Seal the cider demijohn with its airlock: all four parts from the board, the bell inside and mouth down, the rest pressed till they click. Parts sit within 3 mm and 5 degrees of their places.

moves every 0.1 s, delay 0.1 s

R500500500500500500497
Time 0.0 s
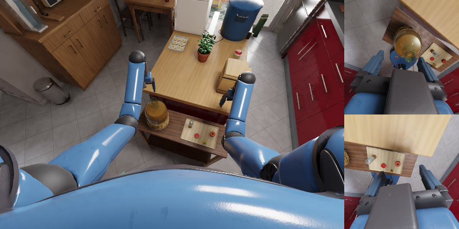C562 R593679365500600500600500504094e568640292 L461663382500600500600500504094e453628306

R499500499 L500500499
R499501497500499500493 L499499498501501499500
R497504494500498500500 L498499496503503499500
R496506491500496500496 L496500494505504498500
R495508488500495500500 L495499491506505497500
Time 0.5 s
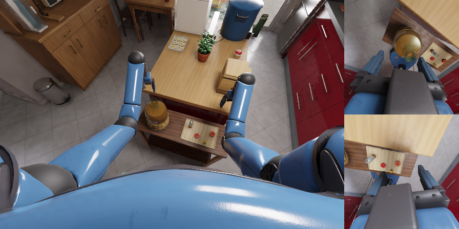C562 R592680364500600500600500505087e568640290 L461663381501600502600499502094e453629304

R494511486500494500495 L494499489507506497500
R493514485500492500500 L493499488509508497500
R492517483500491500496 L492499486510509496500
R492519483500491500500 L492498484510509495500
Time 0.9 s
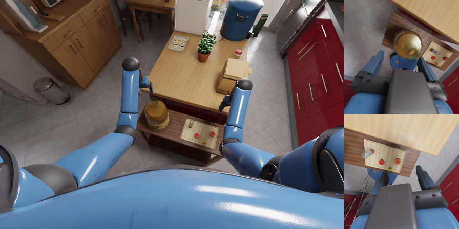C562 R589685358500600500599500515078e566644284 L458663377507599514599494491094e450636296

R493518485500491500496 L492498484511509495500
R493518486500491500500 L492499484511509496500
R494520487500491500496 L492499485511510496500
R495521488500491500500 L492499486510510496500
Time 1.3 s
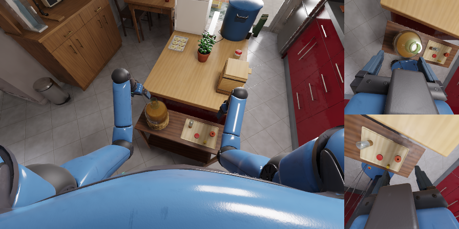C562 R586693351500600500596500529070e563647276 L455662370517594528597490476094e446643283

R496521490500491500500 L492498485510509496500
R497521491500491500500 L492498485511509495500
R497522491500491500500 L492498485511509495500
R497523492500491500500 L493497485510509496500
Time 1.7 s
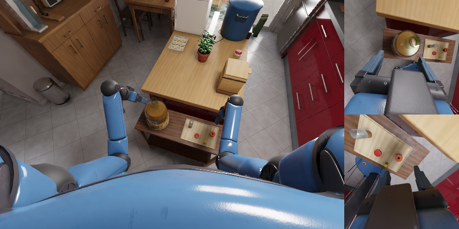C562 R584703347500600500591500542066e561648271 L451661363528587540591489460094e444648270

R497523494500491500500 L494497485511510496500
R498523494500492500500 L494498484511510495500
R498523493501492500500 L494498484510509495500
R498523494501491500500 L494498485510509496500
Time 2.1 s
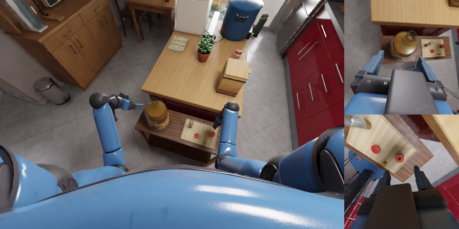C562 R583713344500600499584501554066e560649268 L448660356541577549583491445094e443650259

R499524496500491500500 L494498484511509496500
R500523496500491500500 L494498485510509496500
R500522496500492500500 L494498486509508496500
R500519497500494500500 L495499488508507496500
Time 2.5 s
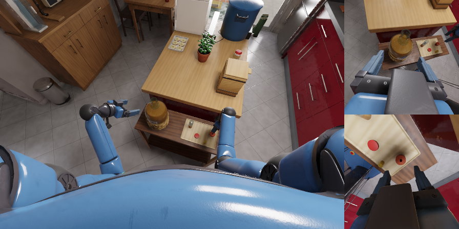C562 R583724341499600500576501565066e560649267 L445659350552566554574496433094e445651251

R500514499500495500500 L496499490506505497500
R500510500500496500500 L497499493504504498500
R500507500 L497499495503503499500
R500503500501499500500
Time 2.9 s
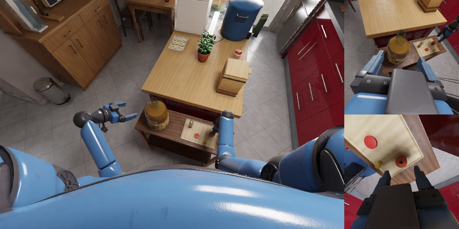C562 R583731341499600499570501571066e560649268 L443658345560558555568499427094e446651247

hold
R500500500
hold
R500500500500500500497
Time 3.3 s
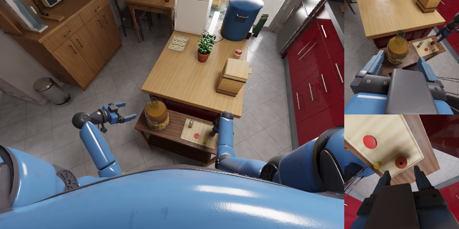C562 R583732341499600500569500572066e560649268 L443658344561557555567500426094e446651247

R500502500
R499505501500500500490
R499510501
R499515501
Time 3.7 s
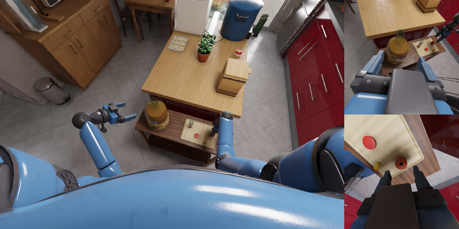C562 R582734341499600500569500572056e560649269 L443658344561557555567500426094e446651247

R499518500
R499519500
R499518500
R499518500
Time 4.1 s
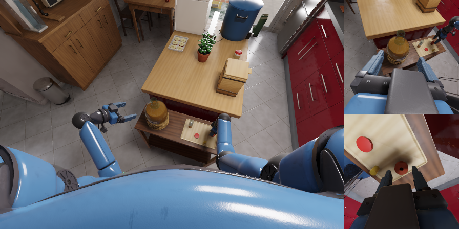C562 R582742341499600500569501572056e561648272 L443658344561557555567500426094e446651247

R500515500
R500511500
R500506500
hold
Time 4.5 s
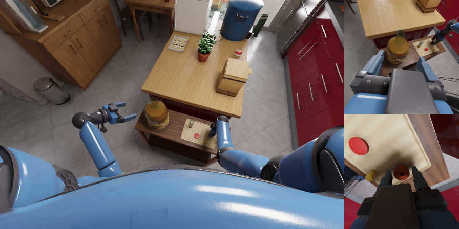C562 R582748341499600500569500572056e563647277 L443658344561557555567500426094e446651247

hold
R500500500500500500496
R500501499
R500501499
R500501499500500500506
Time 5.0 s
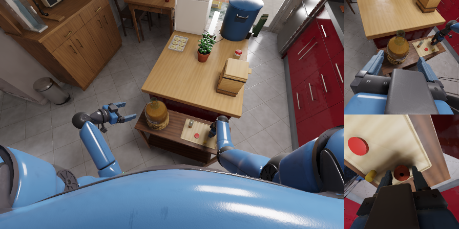C562 R582749341499600500569500572056e563646277 L443658344561557555567500426094e446651247

hold
hold
R500499500500500500460
R500499500500500500460
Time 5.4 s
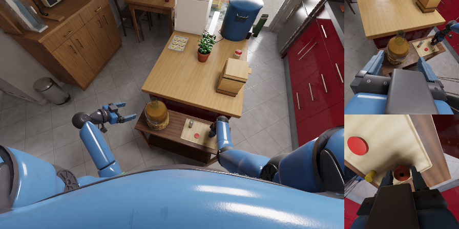C562 R582749341499600500569500572052e563646277 L443658344561557555567500426094e446651247

R500500499500500500490
R500500499500500500490
R500500500500500500490
hold
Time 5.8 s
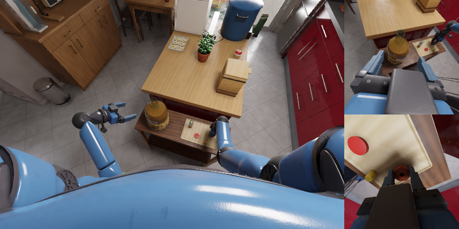C562 R582749341499600500569501572043e563647277 L443658344561557555567500426094e446651247

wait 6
R500498500
R500495500
R500491500
R500487499
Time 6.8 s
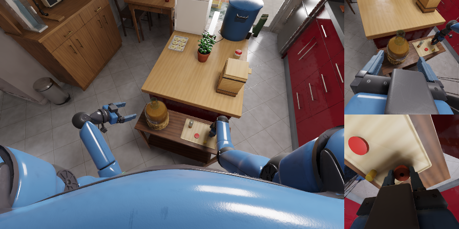C562 R582748341499600500569500572043e562647276 L443658344561557555567500426094e446651247

R500481500
R499478500
R499475501
R498473501
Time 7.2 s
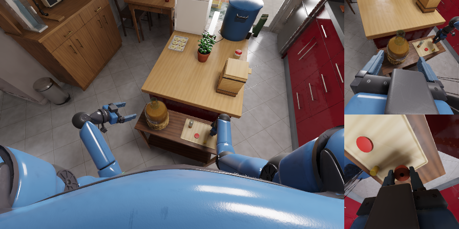C562 R582740341499600500569500572043e561648271 L443658344561557555567500426094e446651247

R494470503
R489468504
R483466506
R477466508
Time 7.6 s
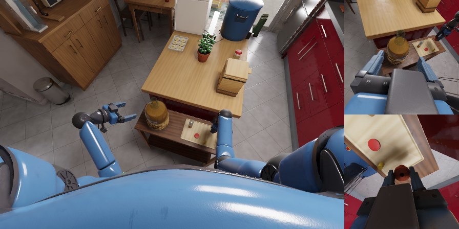C562 R579727342500600500569500572043e559649267 L443658344561557555567500426094e446651247

R473467510
R471469511
R468470512
R466471512
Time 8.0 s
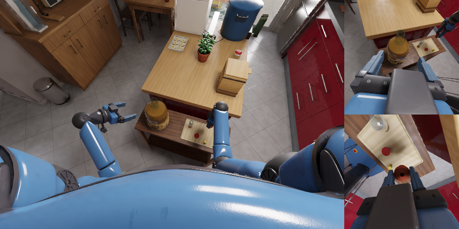C562 R569714346500600500569500572043e557649267 L443658344561557555567500426094e446651247

R466473512
R466474512
R467475510
R468476510
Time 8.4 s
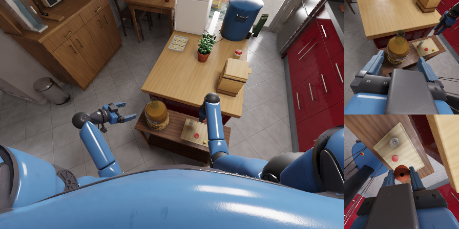C562 R552700352500600500569500572043e554648272 L443658344561557555567500426094e446651247

R468476510
R468476510
R467476510
R467475510
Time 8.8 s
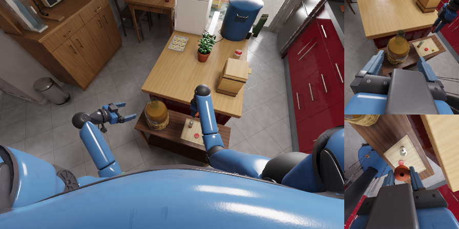C562 R538689356500600500569500572043e550646279 L443658344561557555567500426094e446651247

R466476510
R464477510
R463480509
R463483509
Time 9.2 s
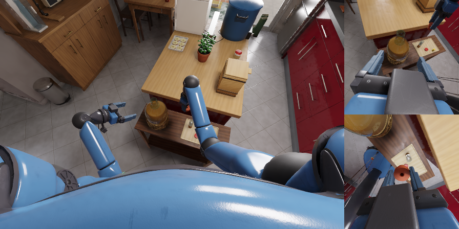C562 R525680360500600500569500572043e544642287 L443658344561557555567500426094e446651247

R463485510500500500500
R463486510
R463489509
R463492509
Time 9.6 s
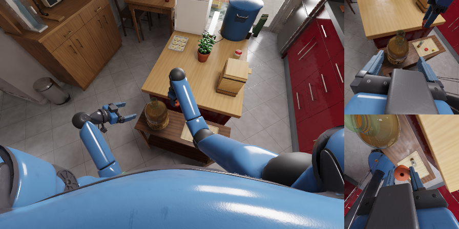C562 R506671365500600500569500572043e535637295 L443658344561557555567500426094e446651247

R462495509
R462496509
R465497509
R468498508
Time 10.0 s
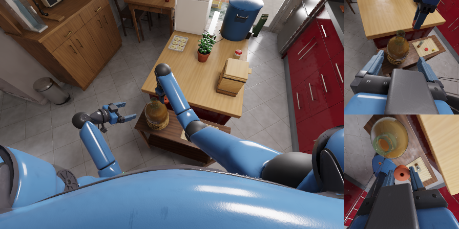C562 R489669369500600500569500572043e526629301 L443658344561557555567500426094e446651247

R472499507
R477499506
R483499505
R487499504
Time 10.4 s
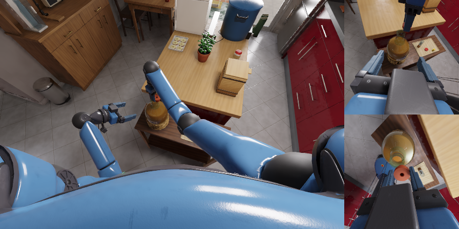C562 R476669373500600500569500572043e519622306 L443658344561557555567500426094e446651247

R491500502
R494500501
R497500501
hold
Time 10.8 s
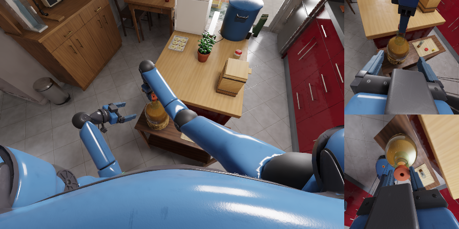C562 R472669374500600500569500572043e516618308 L443658344561557555567500426094e446651247

hold
R500501501
R499502503
R499503502
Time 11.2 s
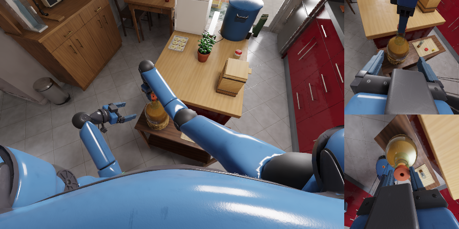C562 R471669374500600500569500572043e516618308 L443658344561557555567500426094e446651247

R500504501
R500505500
R500505500
R500505499
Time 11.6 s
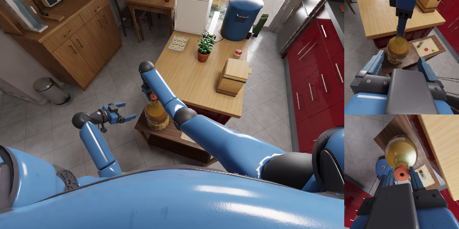C562 R471671375500600500569500572043e515617309 L443658344561557555567500426094e446651247

R500506500
R500507500
R499505501
R499506501
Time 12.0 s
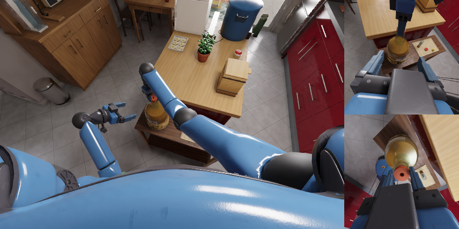C562 R471674375500600500569500572043e515617309 L443658344561557555567500426094e446651247

R499505501
R500504501
R500503501
hold
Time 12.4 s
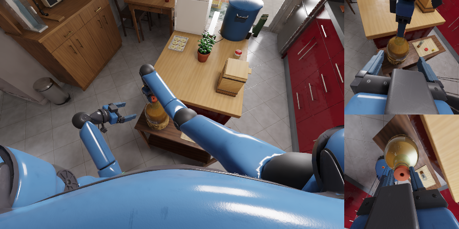C562 R471676375500600500569500572043e515618309 L443658344561557555567500426094e446651247

hold
R499502501
R499503501
R500504501
R500506501
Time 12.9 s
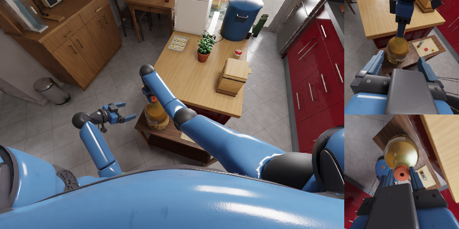C562 R471676375500600500569500572043e515617309 L443658345561557555567500426094e446651248

R500507501
R500507502
R499509502
R499510502
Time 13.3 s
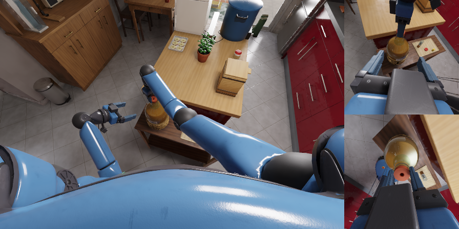C562 R471676375500600500569500572043e515617310 L443658345561557555567500426094e445651248

hold
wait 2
R499508502
R499506502
R499504502
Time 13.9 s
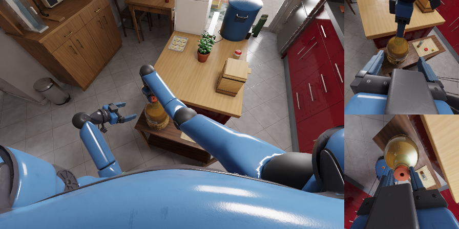C562 R471676376500600500569500572043e515617310 L443658345561557555567500426094e445651248

R499502502
R499500502
R499499502
R499498502
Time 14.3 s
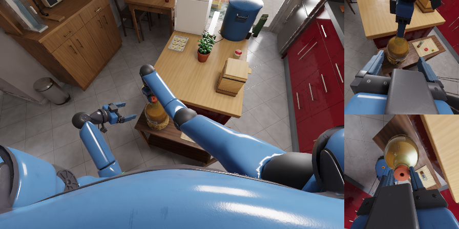C562 R471676375500600500569500572043e515618309 L443658344561557555567500426094e446651248

R499497502
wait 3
R499498502
R499500502500500500517
hold
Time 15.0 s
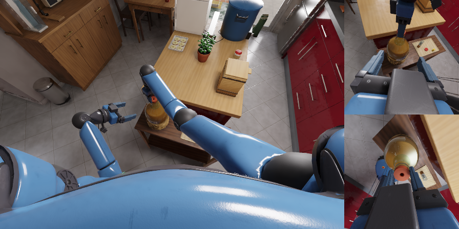C562 R471676375500600500570500572043e515618309 L443658344561557555567500426094e446651247

hold
hold
hold
hold
